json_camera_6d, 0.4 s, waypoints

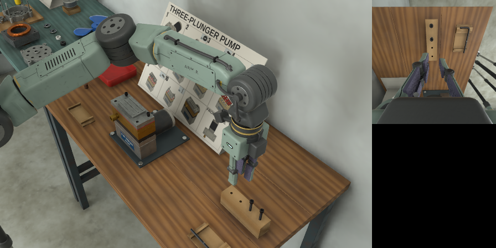R 120 112 869, 0 73 69, -79 42 -45, 24. Base. Camera 826, -1 -72 -69
{"arm": {"position": [0.120, 0.112, 0.869], "rotation": [0.617, 0.542, -0.570, -0.787, 0.424, -0.449], "gripper": 0.024}, "base": [0.000, 0.000, 0.000]}

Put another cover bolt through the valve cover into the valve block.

{"arm": {"position": [0.147, 0.142, 0.862], "rotation": [0.618, 0.536, -0.575, -0.786, 0.430, -0.444], "gripper": 0.024}, "base": [0.000, 0.000, 0.000]}
